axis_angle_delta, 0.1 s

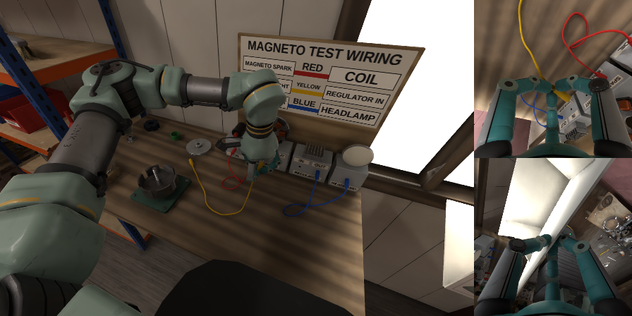R 389 -525 322, 0 0 -100, -100 2 0, 0, tips 0 -11 146, 4 2 146, -5 2 145. L 479 127 107, 9 0 -100, 51 86 5, 8, tips 0 12 133, 9 -6 131, -10 -8 133. Base. Head 23 42. Camera 103 30 507, 69 29 -67, 38 -92 0

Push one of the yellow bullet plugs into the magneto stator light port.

right position: 0.0 0.1 0.1; rotation: -0.15 -0.99 0.01 0.2; gripper: 3.4; thumb: 0.0 2.5 -1.7; index: -3.1 -1.8 -3.0; middle: 3.1 -1.7 -2.9
left position: 3.6 -1.9 -5.0; rotation: -0.24 0.97 0.00 0.5; gripper: 0.0; thumb: 0.0 -0.3 -0.1; index: 0.0 0.1 0.0; middle: 0.2 0.4 -0.2
base: 0.0 0.0 0.0
head: -0.1 0.0
